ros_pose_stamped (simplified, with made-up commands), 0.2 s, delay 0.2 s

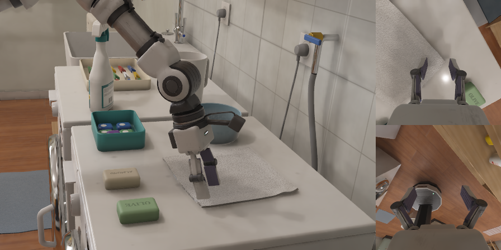R 679 -247 10, 0 0 -100, 0 -100 0, 96. L 622 559 44, 34 3 -94, 9 -100 0, 50. Camera 948 -196 502, -42 83 -37, 88 47 6
right_pose: {position: {x: 0.6791, y: -0.2470, z: 0.0096}, orientation: {x: 1.000, y: 0.000, z: -0.001, w: 0.001}}
right_gripper: {position: 0.0960}
left_pose: {position: {x: 0.6216, y: 0.5593, z: 0.0437}, orientation: {x: -0.984, y: -0.044, z: -0.173, w: 0.009}}
left_gripper: {position: 0.0498}

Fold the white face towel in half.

right_pose: {position: {x: 0.6790, y: -0.2472, z: 0.0097}, orientation: {x: 1.000, y: 0.000, z: -0.001, w: 0.000}}
left_pose: {position: {x: 0.6225, y: 0.5607, z: 0.0425}, orientation: {x: -0.984, y: -0.044, z: -0.173, w: 0.009}}
